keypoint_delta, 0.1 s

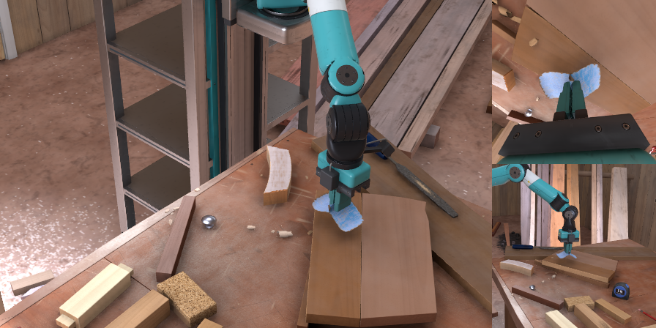R 187 1023 1258, -1 100 0, 64 1 -76, 2. Camera 1137, 0 60 80, 100 0 0

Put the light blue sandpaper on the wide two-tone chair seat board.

R535501479507501497497500500
